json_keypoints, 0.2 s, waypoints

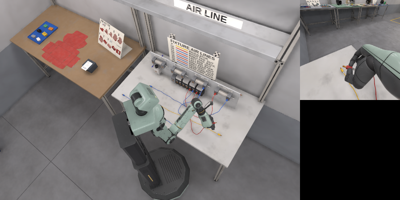R 530 9 171, 50 -1 -87, -29 -94 -15, 0, tips 23 42 129, 25 67 131, 8 54 76, -13 51 68. Base. Camera 40 -617 1925, 4 51 -86, 93 -33 -15
{"arm": {"points": [470.7, 10.0, 275.0, 533.3, 17.9, 172.5, 527.4, -0.9, 169.4], "thumb": [22.8, 41.6, 128.5], "index": [25.4, 67.3, 130.8], "middle": [7.9, 53.8, 75.8], "ring": [-13.4, 51.2, 67.5]}, "base": [0.0, 0.0, 0.000]}

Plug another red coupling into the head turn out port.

{"arm": {"points": [453.4, 58.5, 292.1, 516.0, 73.2, 190.3, 511.6, 53.5, 186.8], "thumb": [24.5, 53.3, 123.1], "index": [26.9, 56.4, 125.1], "middle": [7.9, 53.8, 76.3], "ring": [-13.3, 50.8, 68.2]}, "base": [0.4, 0.0, 0.000]}
